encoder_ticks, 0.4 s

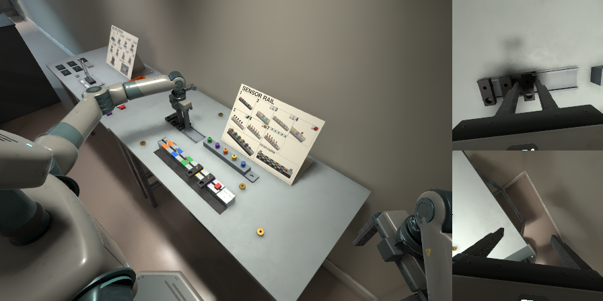R joints 105 71 -82 100 -81 111 -108, 525 -498 244, 0 0 -100, -65 -76 0, 128. L joints 82 52 -83 71 85 -89 20, 691 476 26, 0 0 -100, 1 -100 0, 44. Torso joints 656. Base. Camera 174 -387 814, 48 51 -71, 71 -70 -1
3242,2851,1117,3184,1127,3308,819,128,2981,2638,1105,2860,3015,1036,2271,44,656,0,0,2048

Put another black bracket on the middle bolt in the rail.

3242,2851,1117,3184,1127,3308,819,128,2980,2638,1105,2860,3014,1036,2272,4,656,0,0,2048
